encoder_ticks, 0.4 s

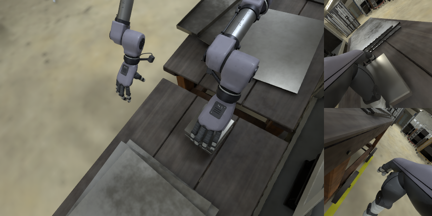R joints 42 -4 7 164 13 -164, 597 -107 647, 0 0 -100, 100 0 0, 96, tips 15 -12 123, 26 105 124, 5 106 125, -16 106 122, -40 102 103. L joints 23 2 64 5 -50 -7, 614 277 764, 1 0 -100, -100 8 -1, 96, tips 15 17 120, 27 -114 119, 5 -114 120, -17 -113 118, -41 -107 99. Torso joints 489. Base. Camera 829 388 1390, -26 -40 -88, -59 79 -18
2525,2008,2133,3912,2195,183,96,15,-12,123,26,105,124,5,106,125,-16,106,122,-40,102,103,2311,2066,2779,2110,1480,1968,96,15,17,120,27,-114,119,5,-114,120,-17,-113,118,-41,-107,99,489,0,0,2048

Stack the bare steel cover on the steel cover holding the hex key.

2529,2007,2125,3908,2191,187,96,15,-12,123,26,105,124,5,106,125,-16,106,122,-40,102,103,2313,2065,2770,2108,1486,1968,96,14,17,120,27,-115,119,5,-115,120,-17,-114,118,-41,-107,99,489,0,0,2048
